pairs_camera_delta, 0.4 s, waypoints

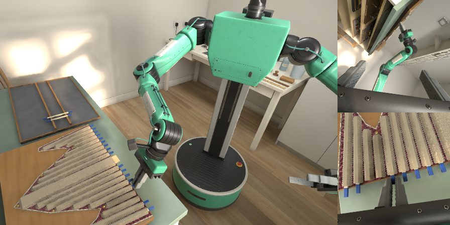R -106 235 653, -49 84 26, -55 -52 65, 7. L 425 213 629, -98 -12 18, -12 -37 -92, 110. Base. Camera 628, 8 -81 -57

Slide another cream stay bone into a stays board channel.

R: position x=-2 y=+1 z=+1 rotation rx=-0.3 ry=-0.2 rz=+0.1 grip=+15 | L: position x=-1 y=+0 z=+0 rotation rx=-0.3 ry=+0.6 rz=-0.4 | base forward=+0 left=+1 turn_left=+0.0
